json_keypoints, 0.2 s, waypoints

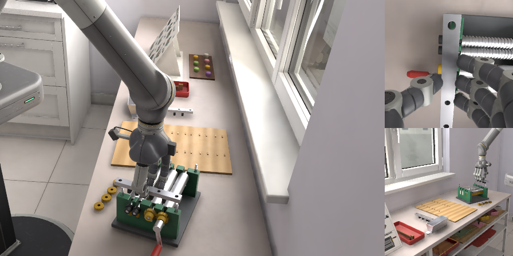R 582 62 180, -1 0 -100, -17 99 0, 15, tips 0 -20 175, 30 18 178, 0 18 178, -30 18 178. Base. Camera 961 -597 858, -32 78 -54, 89 44 10
{"arm": {"points": [582.8, 62.2, 299.8, 585.1, 44.5, 179.9, 579.2, 78.8, 179.8], "thumb": [0.0, -20.3, 175.2], "index": [30.3, 17.9, 177.6], "middle": [0.0, 17.8, 178.1], "ring": [-30.3, 18.0, 177.6]}, "base": [0.0, 0.0, 0.000]}

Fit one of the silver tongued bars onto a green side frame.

{"arm": {"points": [581.2, 69.8, 285.7, 582.3, 59.7, 165.7, 578.9, 79.5, 165.7], "thumb": [0.0, -6.5, 169.8], "index": [30.3, 10.5, 174.9], "middle": [0.0, 9.3, 175.2], "ring": [-30.3, 10.4, 174.8]}}
